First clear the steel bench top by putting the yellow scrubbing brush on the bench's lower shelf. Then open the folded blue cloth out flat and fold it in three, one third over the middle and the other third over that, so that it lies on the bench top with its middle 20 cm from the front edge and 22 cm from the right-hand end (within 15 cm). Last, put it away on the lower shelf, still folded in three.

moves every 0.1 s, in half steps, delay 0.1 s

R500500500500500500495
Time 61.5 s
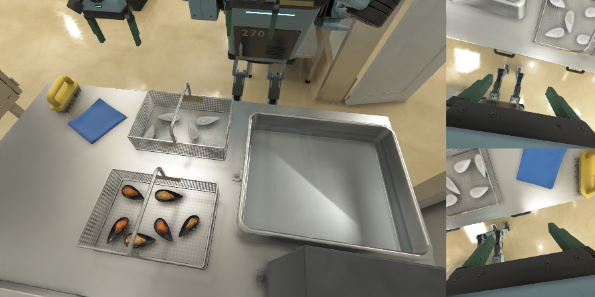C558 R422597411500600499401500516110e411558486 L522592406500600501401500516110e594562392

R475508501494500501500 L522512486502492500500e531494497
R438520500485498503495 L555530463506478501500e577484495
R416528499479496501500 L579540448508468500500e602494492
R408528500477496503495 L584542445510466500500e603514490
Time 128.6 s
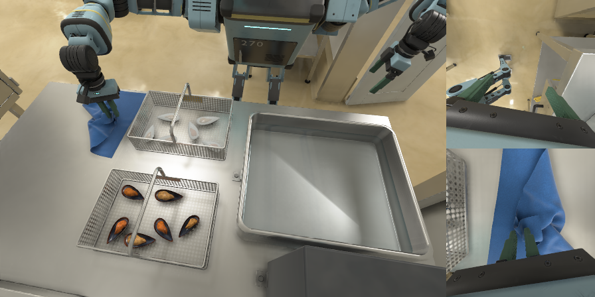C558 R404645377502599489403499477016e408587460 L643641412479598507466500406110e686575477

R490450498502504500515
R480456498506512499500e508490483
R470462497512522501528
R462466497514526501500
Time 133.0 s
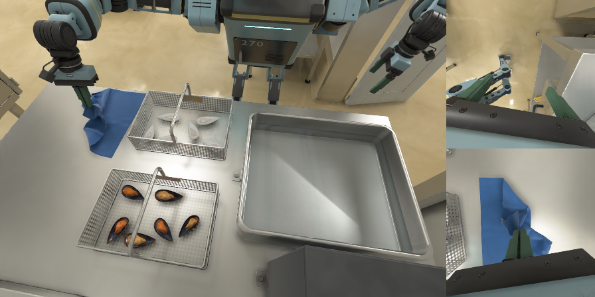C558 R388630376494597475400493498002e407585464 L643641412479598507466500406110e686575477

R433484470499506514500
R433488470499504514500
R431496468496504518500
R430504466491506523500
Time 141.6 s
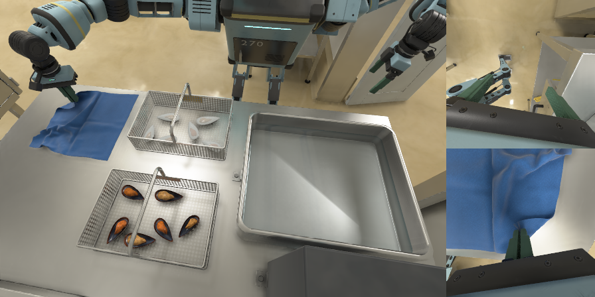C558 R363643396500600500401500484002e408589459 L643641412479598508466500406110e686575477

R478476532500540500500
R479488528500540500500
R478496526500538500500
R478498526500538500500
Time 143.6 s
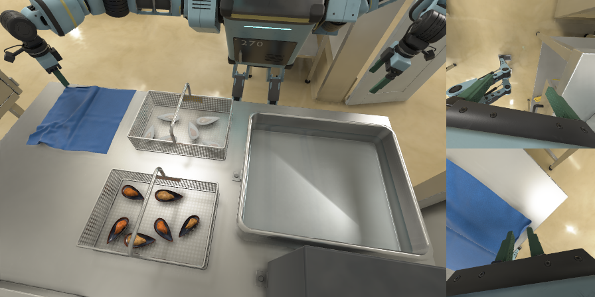C558 R349637415500600499430501572027e405589467 L643641412479598507466500406110e686575477

R523448481500482502500
R530452474498472502522
R537454471496468501500
R540452470496466501522
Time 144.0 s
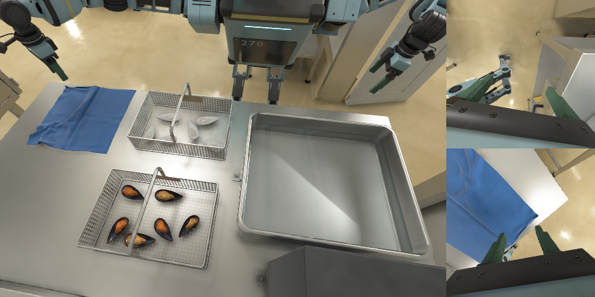C558 R354627411499600498421501561063e406586468 L643641412479598507466500406110e686575477

R540454468498466502500
R539454466497468503523
R538454468495468503500
R537456471496470501500e504488491
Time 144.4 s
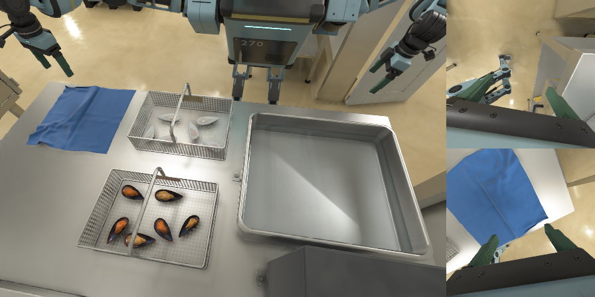C558 R364616403497600494407500537100e408581468 L643641412479598508466500406110e686575477

R522474483498482500500
R508492494500494500500
hold
hold
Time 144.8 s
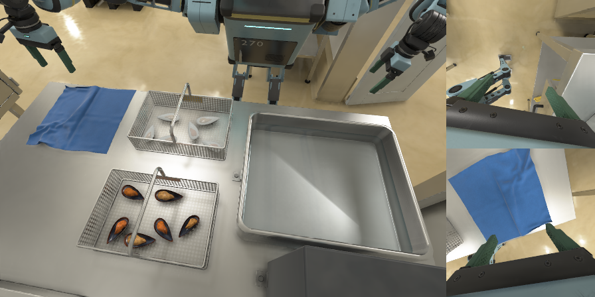C558 R367612401498600493404500529100e408580467 L643641412479598508466500406110e686575477

R531518482502496498486
R564534463502492498473
R578542454504490499500
R578542456504490499481
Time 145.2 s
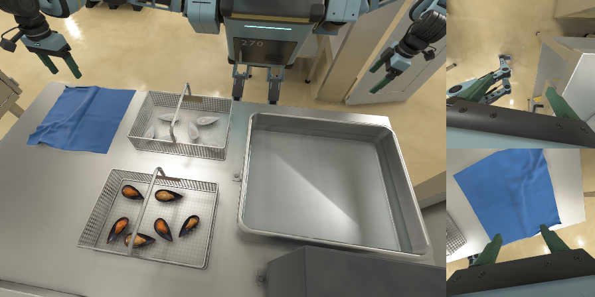C558 R377618394498600495403500524073e408581466 L643641412479598507466500406110e686575477

R577542458502490498500
R578542456502490498486
R576542456502490498500
R578540456502490498486
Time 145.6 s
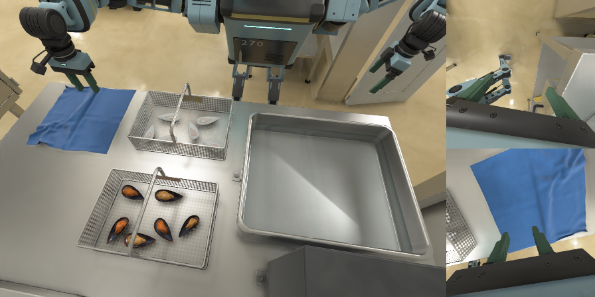C558 R392626386499600497402499518046e408581463 L643641412479598507466500406110e686575477

R578540456502490498500
R570538461504492499500
R545524475502494498500
hold
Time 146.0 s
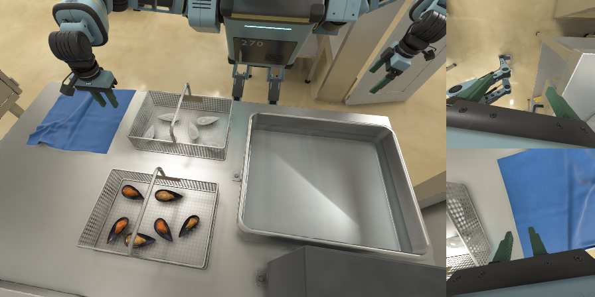C558 R408635377499600500401499511033e412580454 L643641412479598508466500406110e686575477

hold
hold
hold
hold
R498532500
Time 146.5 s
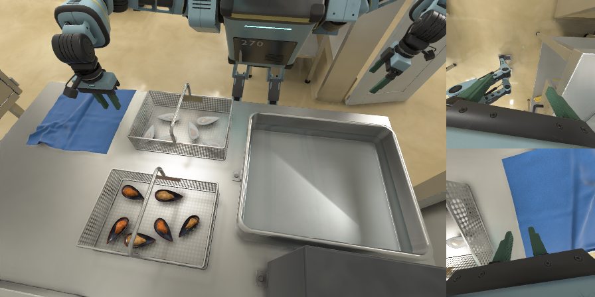C558 R408635377500600500401500511033e412580455 L643641412479598507466500406110e686575477

R498562502
R498566502
R498548500
R498536500
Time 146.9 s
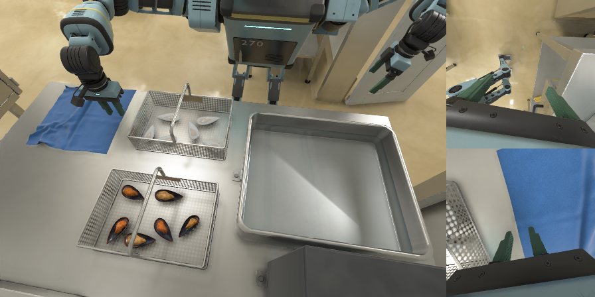C558 R407645377500600500401500511033e411584454 L643641412479598507466500406110e686575477

R500528500
R500518500
hold
hold
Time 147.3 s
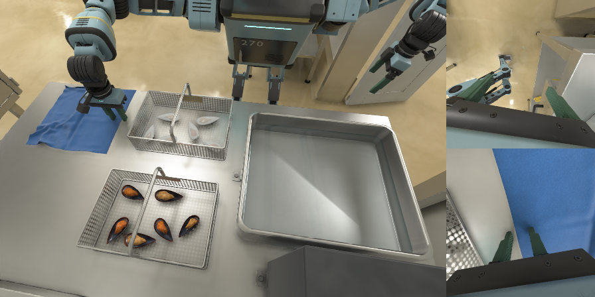C558 R407650377500600499401500511033e411585454 L643641412479598507466500406110e686575477

R496502501500500500494
R494500501500500500488
R494500501
R494500501500500498492
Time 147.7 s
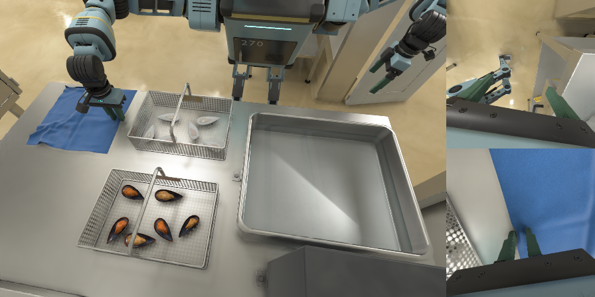C558 R406650377499600499401500511021e410585454 L643641412479598507466500406110e686575477

R491500502
R491500502500500500494
R492498500500500500494
R492496500500500500495
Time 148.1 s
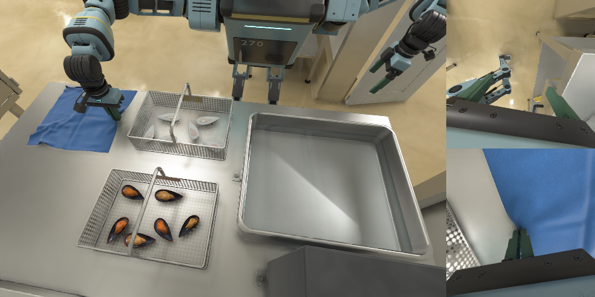C558 R405650378500600500401500511004e410585454 L643641412479598507466500406110e686575477

hold
hold
R500490500
R500480500
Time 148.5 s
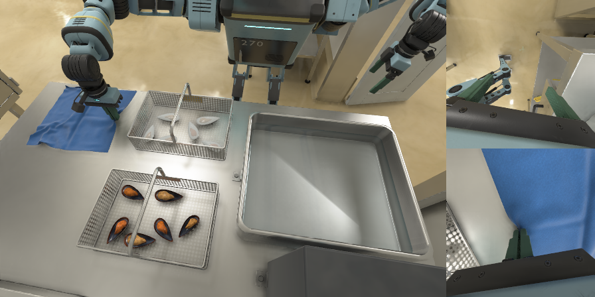C558 R404649378500600500401500511002e410585454 L643641412479598507466500406110e686575477

R500484500
hold
hold
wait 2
R520500494e500504498
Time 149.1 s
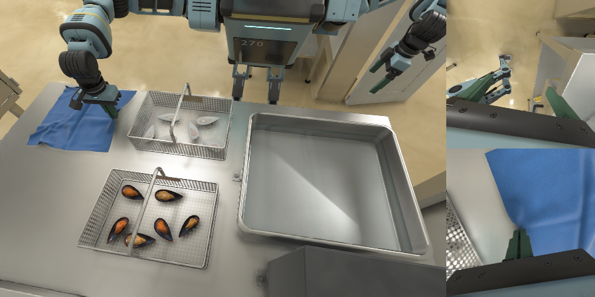C558 R404647378500600500401500511002e410584454 L643641412479598507466500406110e686575477

R539500490
R550500489
R543494489
R515474495499500496500
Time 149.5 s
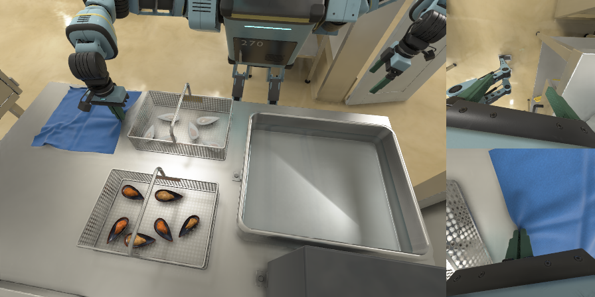C558 R412647376500600500401500511002e411584453 L643641412479598507466500406110e686575477

R484452500498500489500
R460448505498500483500
R449456507499500477500
R443470508498500473500
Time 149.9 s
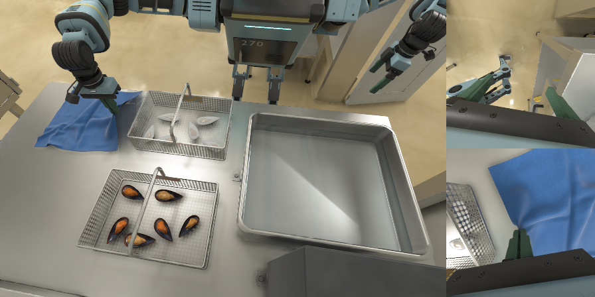C558 R406637376512599498401512511002e411583453 L643641412479598507466500406110e686575477

R439480507496500472500
R433492507498500481500
R431502507500500492500
R431518507501500506500
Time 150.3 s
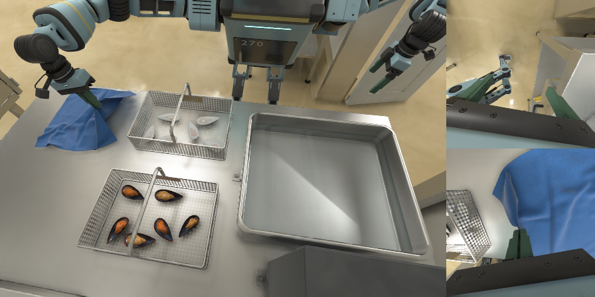C558 R392634378526596497404526510002e413586448 L643641412479598507466500406110e686575477

R433532507502500519500
R441546507503500525500
R452550505503500521523
R472532504501502513500
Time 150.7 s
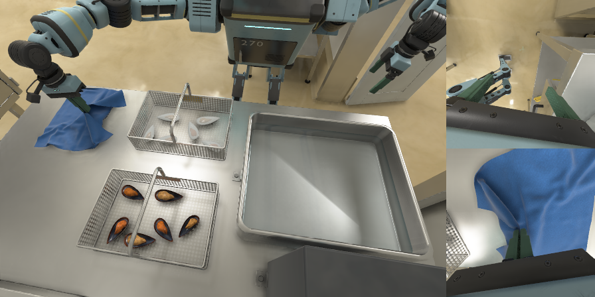C558 R380643379513599499401513510007e413589446 L643641412479598507466500406110e686575477

R490508500
hold
R500494500
R487476501
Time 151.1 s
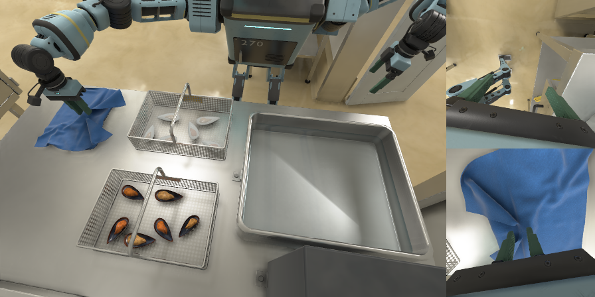C558 R379644379510599498401511511025e413589446 L643641412479598507466500406110e686575477

R480454506500500500515
R497440514502500502500
R519434523501500504535
R540432532501502506500
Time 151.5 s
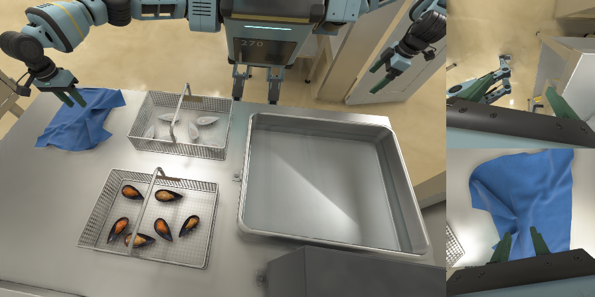C558 R378632382509600499401509511053e413584449 L643641412479598508466500406110e686575477

R552434534501504506527
R558436534501504506500
R560438534503502507526
R560436534503502507500
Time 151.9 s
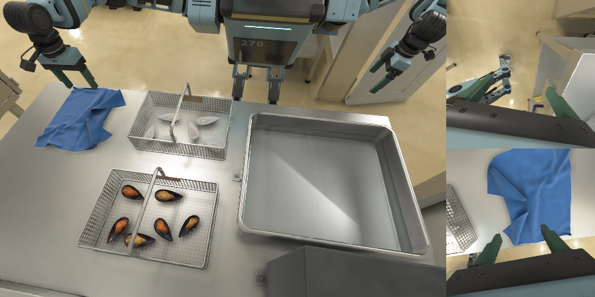C558 R390618390503600499401503514094e410578463 L643641412479598508466500406110e686575477

R556440533501502506500
R534462520502502502500
R513486507
hold
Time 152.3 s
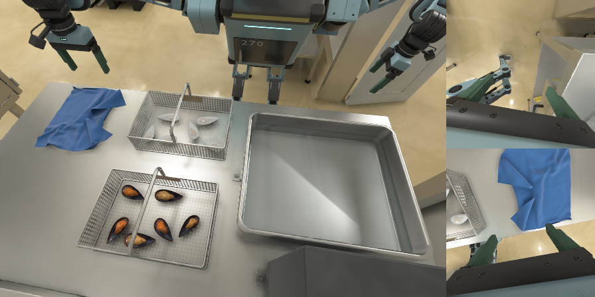C558 R397609394500600499401500515100e409576468 L643641412479597507466500406110e686575477

hold
R510532502500510500485
R520564504500520500470e484534517
R521580507500524500500e481542518
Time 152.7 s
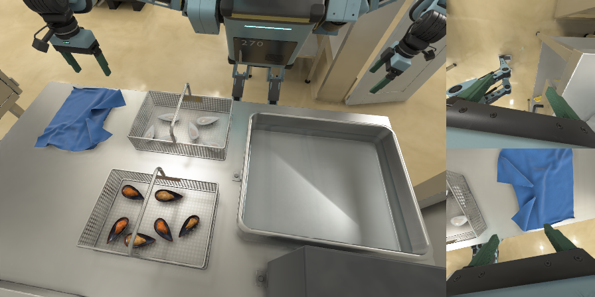C558 R399616395500600500402500522079e408579469 L643641412479598507466500406110e686575477

R521578505500524500476
R523576505500524500500
R523574505500524500484
R521576507500524498500
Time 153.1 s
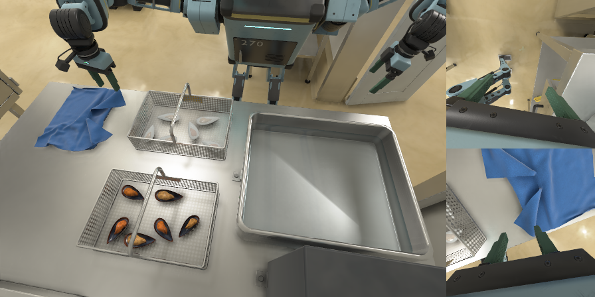C558 R403631395499600500407499537048e406584472 L643641412479598507466500406110e686575477

R519574506500522498496
R513562505498516500500
R510548502498510500500
R504538501
